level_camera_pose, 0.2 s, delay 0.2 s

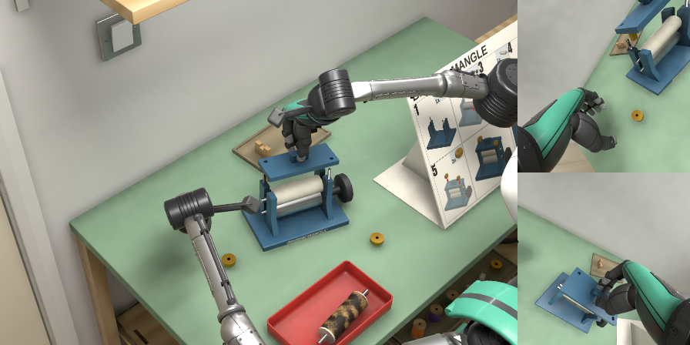R 81 963 1040, 4 100 -4, -43 5 90, 9, tips 18 32 125, 24 56 126, 6 56 124, -10 43 56, -22 42 51. L -104 1065 910, 0 100 0, 14 0 -99, 56, tips 15 -11 124, 21 -82 126, 4 -82 125, -13 -83 121, -28 -85 109. Base. Camera 1967, 0 70 71, 100 -1 0
R520741510504600496457505590009t500500500i500500500m500500500r500500500l500500500 L474766477500600500514500401056t500500500i500500500m500500500r500500500l500500500 B500500500

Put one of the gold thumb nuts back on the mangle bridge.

R520743510504600496457505590000t503520493i497487495m499494497l501499500
